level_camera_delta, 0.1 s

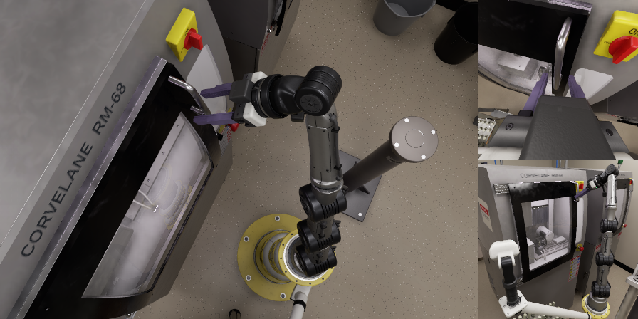R -57 754 267, -74 66 13, 22 6 97, 42. Camera 1236, 1 98 22, 100 -1 0

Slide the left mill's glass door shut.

R520506493500506495500
